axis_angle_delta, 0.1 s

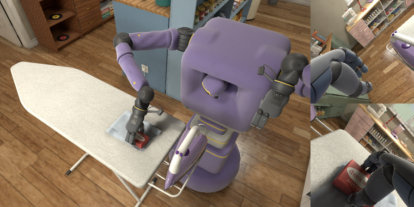R 577 -202 909, 0 0 -100, 100 -2 0, 50, tips 17 5 106, 26 71 107, 7 71 107. L 412 202 1139, 0 0 -100, -100 0 0, 21, tips 17 -22 106, 26 -58 106, 7 -58 106. Camera 976 160 1713, -56 -37 -74, -55 83 0

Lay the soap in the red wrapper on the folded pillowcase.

right position: 0.0 0.0 0.0; rotation: 0.51 -0.43 0.75 0.1; gripper: 5.0; thumb: 0.0 -0.1 0.0; index: 0.0 0.1 0.0; middle: 0.0 0.1 0.0
left position: 0.0 0.0 0.0; gripper: 2.0; thumb: 0.0 0.0 0.0
